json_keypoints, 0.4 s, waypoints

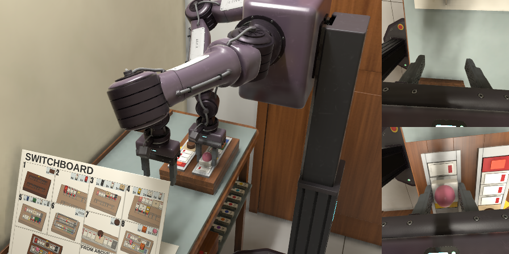R 249 25 92, 1 0 -100, 100 1 1, 42. L 295 261 180, 0 0 -100, 100 2 0, 70. Base. Camera -171 1081 935, 35 -77 -53, -91 -40 -1
{"right": {"points": [248.0, 25.2, 212.2, 217.9, 24.7, 92.1, 279.5, 25.5, 92.4]}, "left": {"points": [294.9, 260.6, 300.4, 339.5, 261.4, 180.3, 249.7, 260.0, 180.5]}, "base": [0.0, 0.0, 0.000]}

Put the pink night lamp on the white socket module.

{"right": {"points": [248.5, 25.7, 212.1, 210.6, 24.1, 92.1, 286.2, 25.5, 92.0]}, "left": {"points": [295.0, 260.6, 300.2, 339.2, 260.8, 180.0, 249.5, 259.3, 180.5]}, "base": [-0.7, 0.0, 0.000]}
